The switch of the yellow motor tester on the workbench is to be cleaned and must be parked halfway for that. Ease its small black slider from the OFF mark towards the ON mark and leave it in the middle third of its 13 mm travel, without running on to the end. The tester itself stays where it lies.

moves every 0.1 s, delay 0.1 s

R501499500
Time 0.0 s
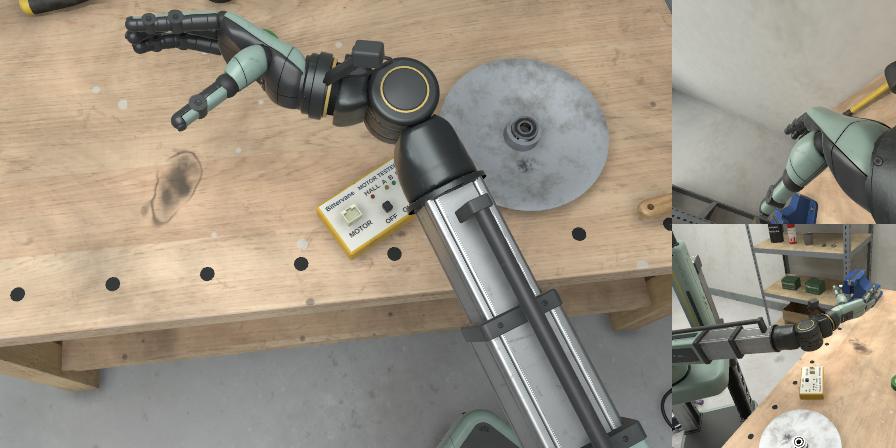C571 R455636335412483455454507588096t515488623i521606624m504606625r487607622e523651311

Rt507504501i500503499m500501500
Rt537526501i501509496m500509499r500504499
Rt557557487i503525486m500522495r499513495
Rt548581466i505530479m500538483r497528485
Rt508585454i504526478m500534480r496530480
Rt484558465m501520484
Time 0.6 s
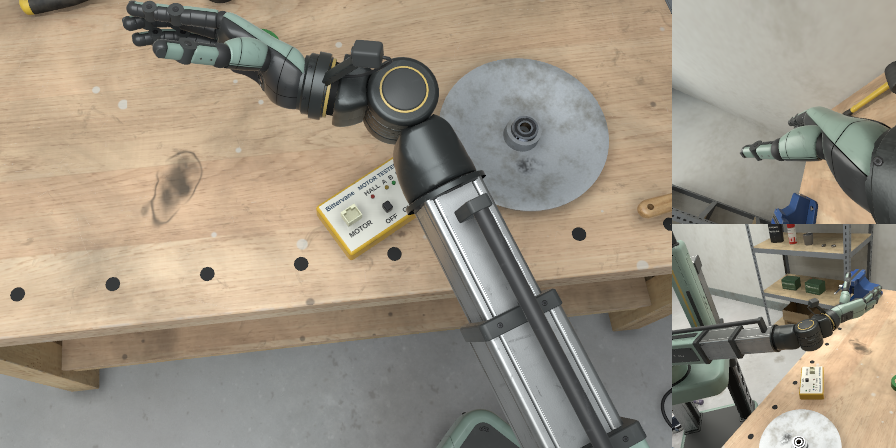C571 R455636335412483455454507588062t580559601i525632609m504640614r485629611e523650311

Ri501505495m501508492r498509492
Rt488508497i499500500m500501499
Rt496494506i493477517m499479515r500489509
Rt492479512i490443526m499425519r502447521
Rt483465510i494423517m501400483r506409498
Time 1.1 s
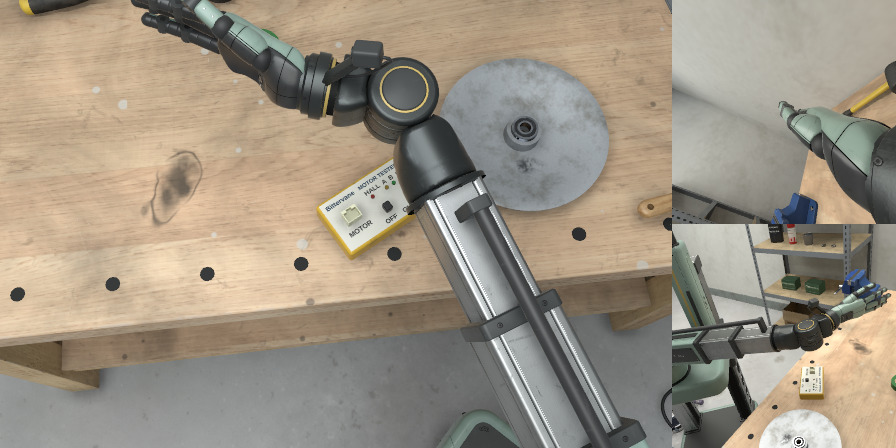C571 R455636335412483455454507588018t557597581i521623616m504636615r483634607e523650311

Rt471457500i499438503m503425454r507417457
Rt473464493i501467496m502470456r504456451
Rt484479494m501495481
Rt492491496i501494498m500499495
Rt496497498i500497499r500501495
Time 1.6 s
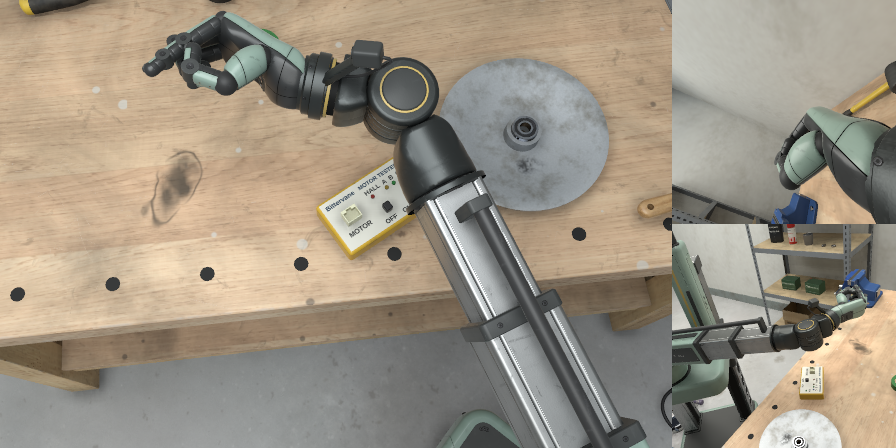C571 R455636335412483455454507588000t524546582i517550625m506544575r490539570e523650310

R506499501502500499500m500500499
R512499501504501497500t499499499
R520499502507502494500
R527499503510502492500
R534500504513502490500
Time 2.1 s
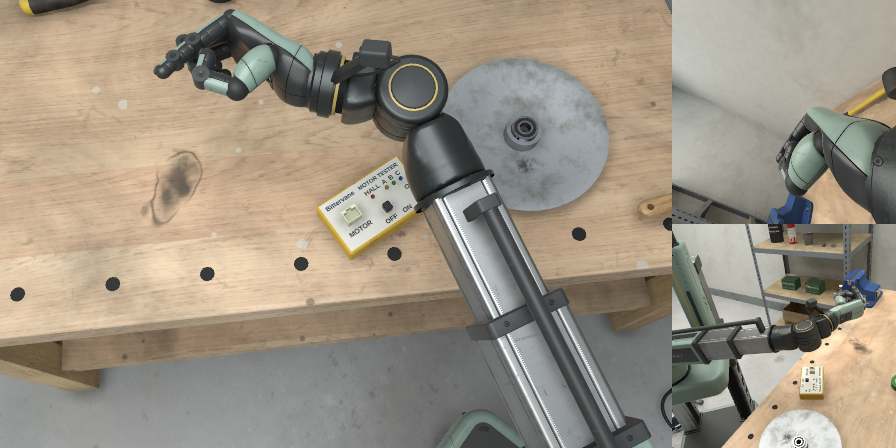C571 R459636335411489456455505589000t521544580i517547624m506544574r490541566e528648310

R539502504515503488500
R543502503516503487500
R544504501517503487500
R545505500517503487500
R546506499517503487500
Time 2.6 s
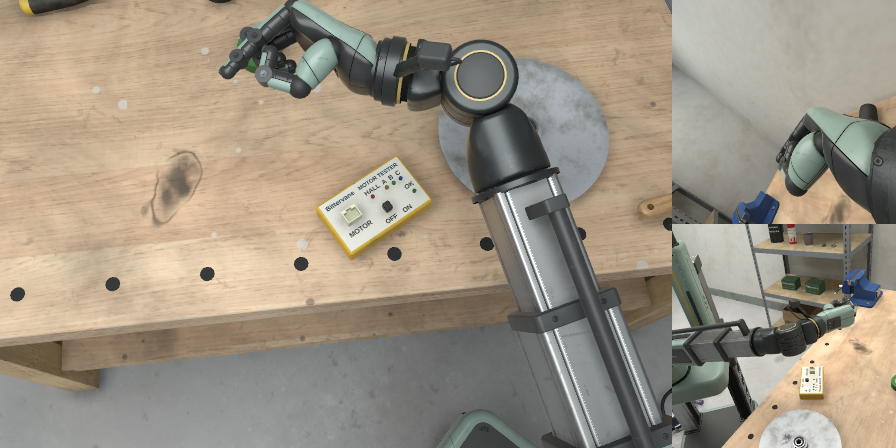C571 R477639336410518461459491591000t521544580i517547624m506544574r490541566e543642309

R547508498517503487500
R548510497517503487500
R549512495517503487500
R550514493516503486500
R550516490516503486500
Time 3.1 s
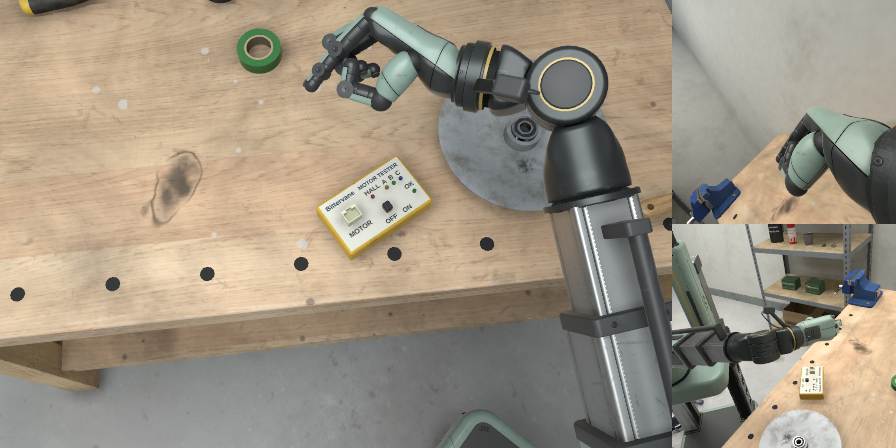C571 R498645335414544473460476589000t521544580i517547624m506544574r490541566e558640302

R550519488517503486500
R550523486517503487500
R550528485517503487500
R547534483516503487500
R542540482515503487500
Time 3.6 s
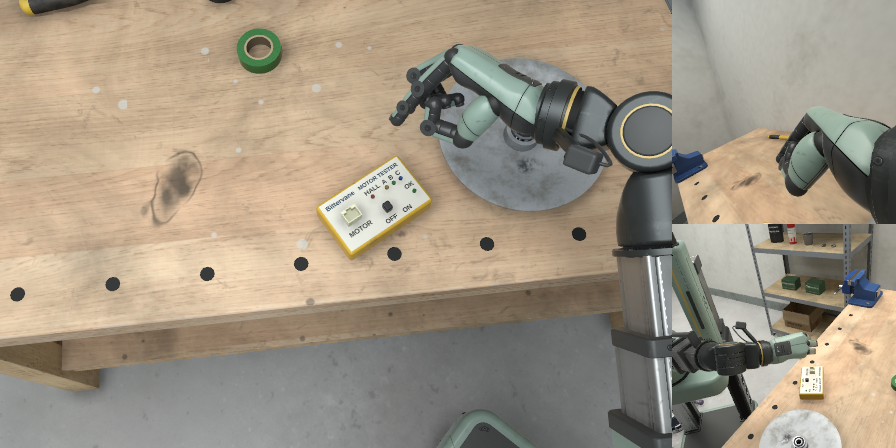C571 R517655330423563489459464584000t521544580i517547624m506544574r490541566e573644289

R533543483514503488500
R522545485512502490500
R510542489509502492500
R500537493
R495529496
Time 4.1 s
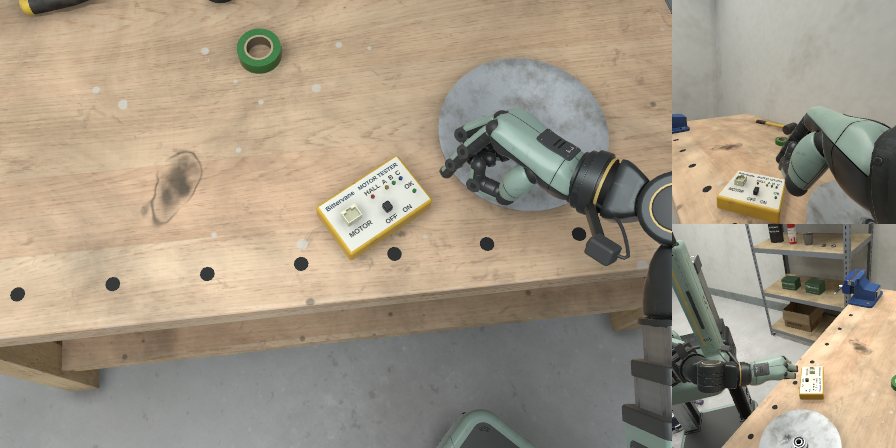C571 R528676324434575505455456578000t521544580i517547624m506544574r490541566e577657278

R494520499
R495512499
hold
hold
R501499500
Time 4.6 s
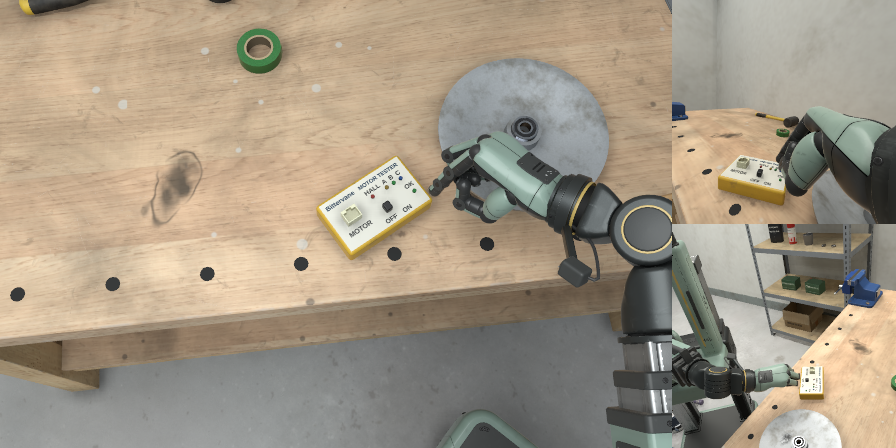C571 R526682324435575505455456578000t521544580i517547624m506544574r490541566e575661277

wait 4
R502498500
hold
hold
hold
R497502500
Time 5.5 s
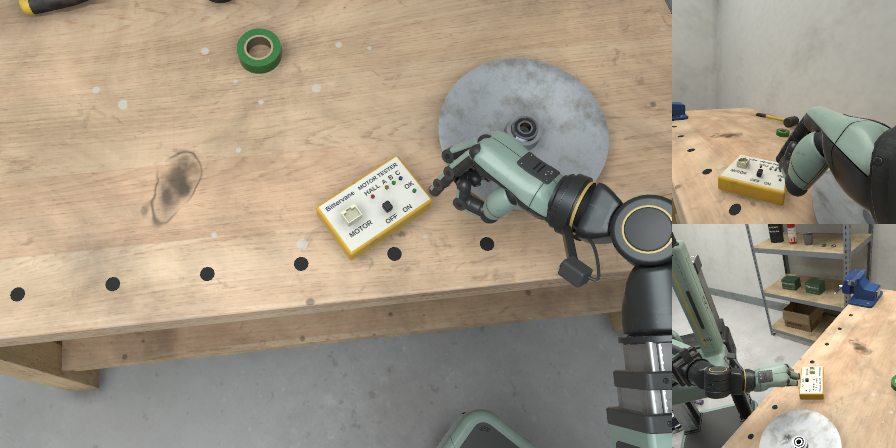C571 R526681324435576505455456578000t521544580i517547624m506544574r490541566e575661277

R492505500
R486508500
R483511500
R481513499
R481515499
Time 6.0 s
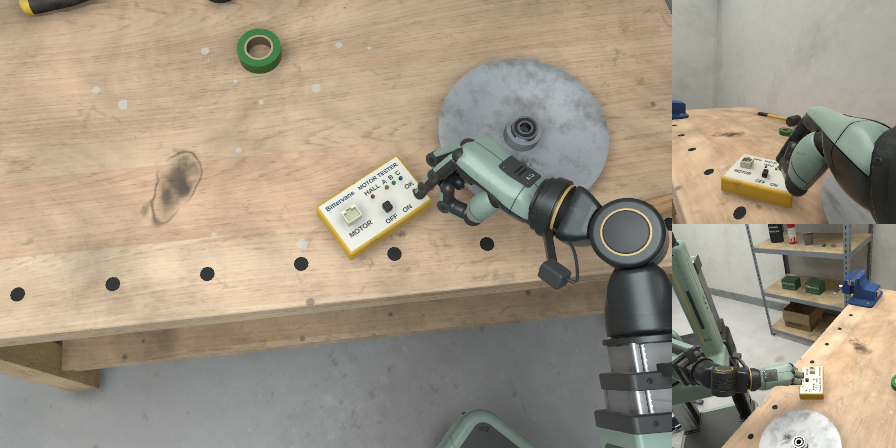C571 R520685324435576505455456578000t521544580i517547624m506544574r490541566e570664277

R484514499
R488513499
R492512499
R495510499
R498508500
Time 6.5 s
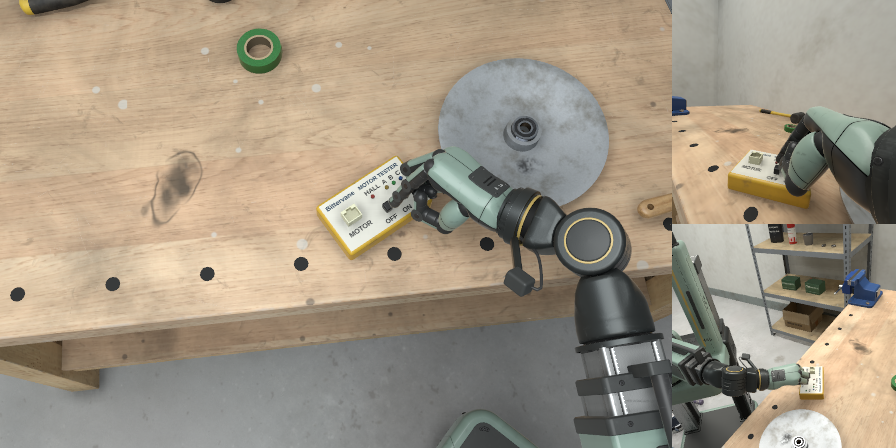C571 R514691323435575505455456578000t521544580i517547624m506544574r490541566e566668277

R499506500
R500505500
R501505500
R501504500
R501505500i500498500
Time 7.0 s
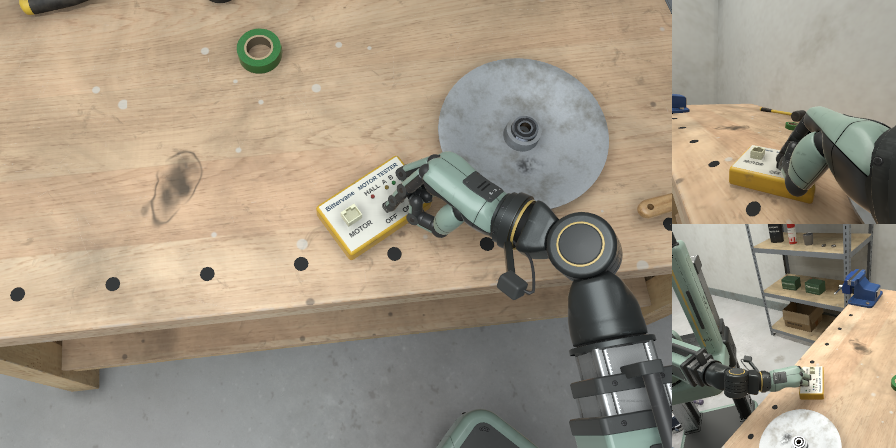C571 R514693323434575505455456578000t521544580i517548624m506544574r490541566e566670277

Ri500498500
Ri500499500
Ri500499500
Ri500499500
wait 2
R501504502
R502504502i499500500
R503504503
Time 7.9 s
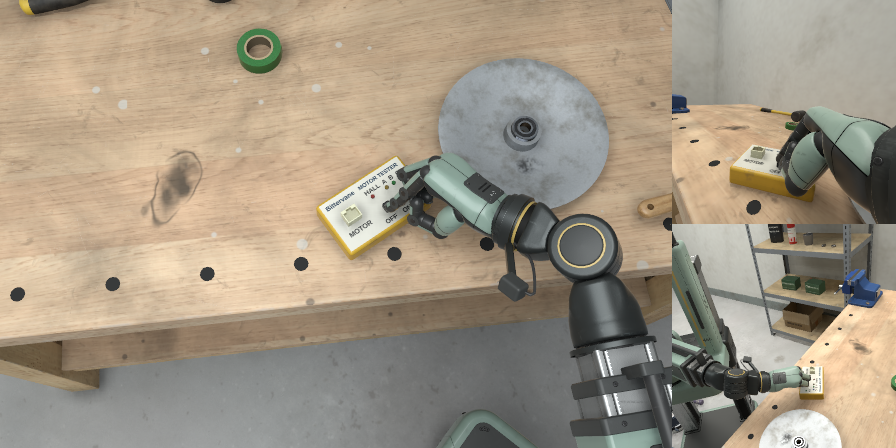C571 R514694323434575505455455578000t521544580i517548625m506544574r490541566e566670277

R503504503
R503504503
R502504503i500499500
hold
hold
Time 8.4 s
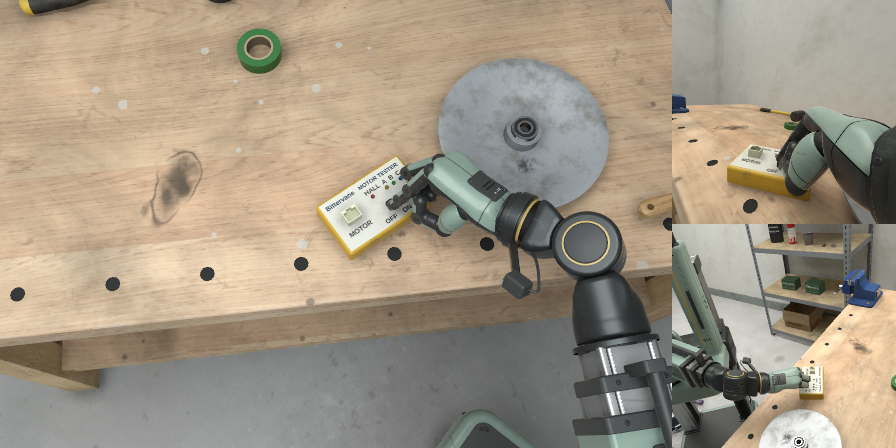C571 R515694324434575505456455578000t521544580i517548625m506544574r490541566e567670278

hold
R500501501
R501497501
R502490501
R504483501
R511472500
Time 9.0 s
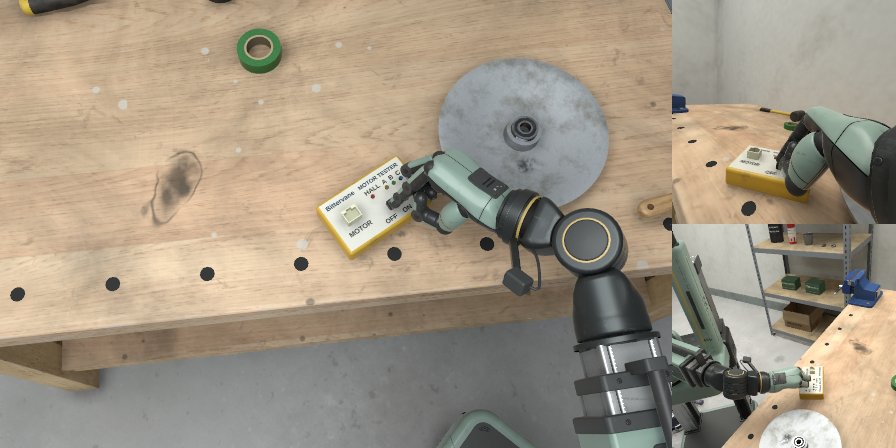C571 R515691324435576505455456578000t521544580i517548624m506544574r490541566e567668278

R518464499
R524460498
R528461498
R528464498
R527468499
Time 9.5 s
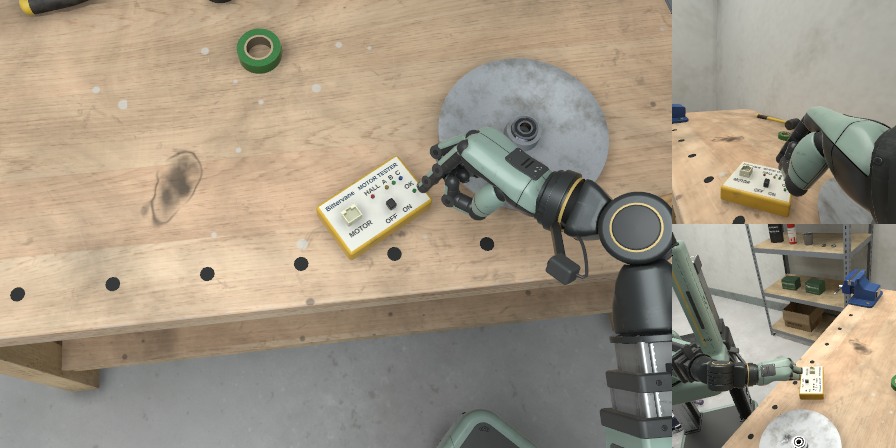C571 R525676324435576505455456578000t521544580i517548624m506544574r490541566e574656277

R522474499
R517481499
R511489499
hold
hold
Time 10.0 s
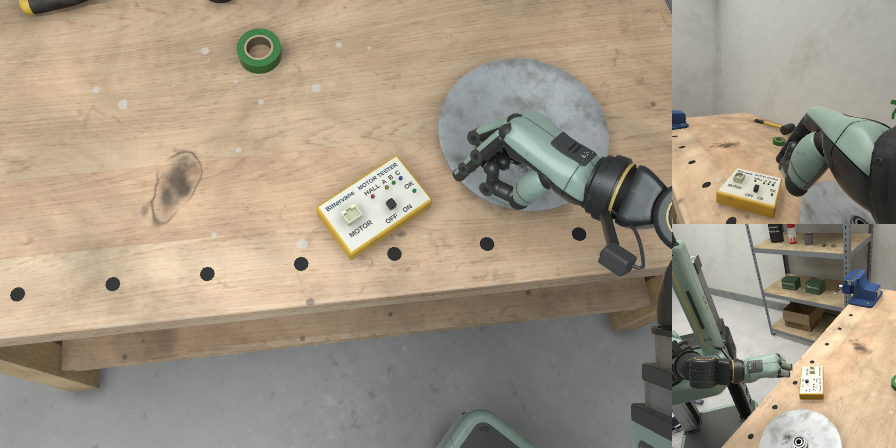C571 R531668323435576505455456578000t521544580i517548624m506544574r490541566e579650277

hold
Ri500501500
Rt499500508i499509503m500500504r500499501
Rt498492529i499528505m499501520r499498513
Rt496468542i501540503m498522542r498508537
Rt495450532i503544497m498555543r497545552
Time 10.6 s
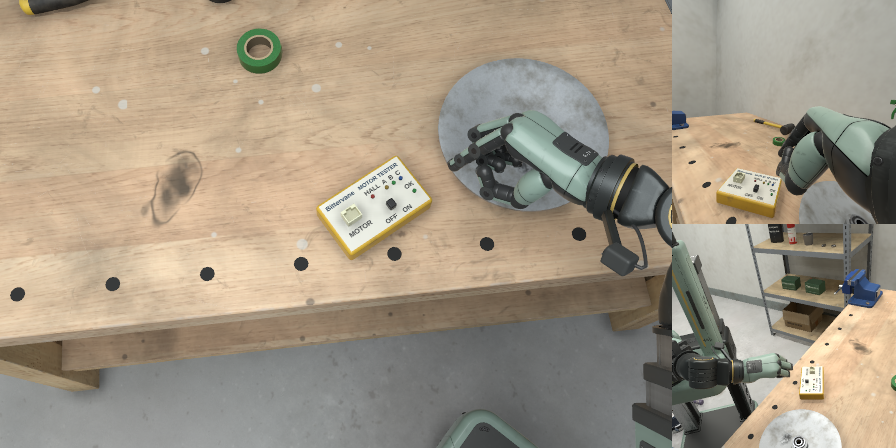C571 R531668323435576505455456578012t519534611i516575629m505547599r490539585e579650277

Rt497456513i505531495m499552526r498561539
Rt498474499m500531507r500549514
Rm500516500r501525500
Rr500512498
hold
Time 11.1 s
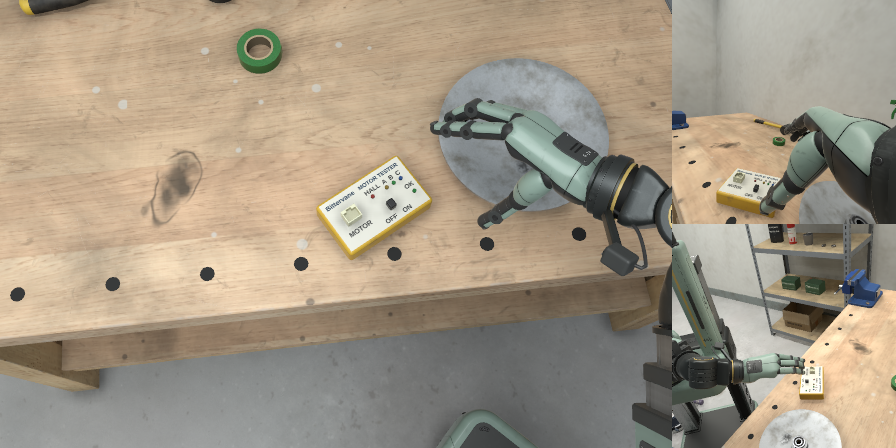C571 R531668323435576505455456578096t515488623i521606624m504605626r488606622e579650277

Rt500499500
Rm500501500
hold
hold
hold
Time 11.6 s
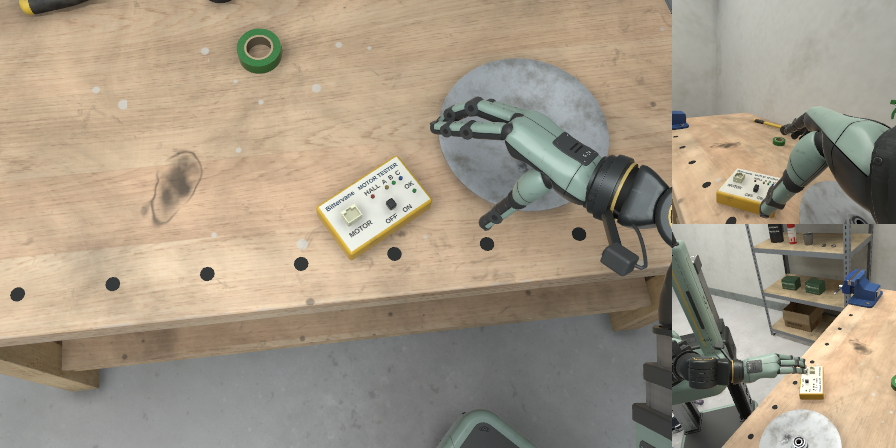C571 R531668323435576505455456578096t515488623i521606624m504606625r488607622e579650277

hold
hold
hold
hold
hold
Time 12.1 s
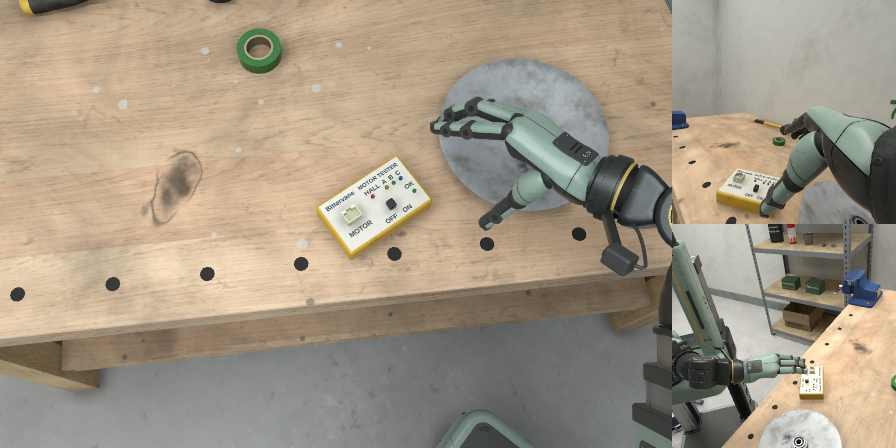C571 R531668323435576505455456578096t515488623i521606624m504606625r488607622e579650277

done
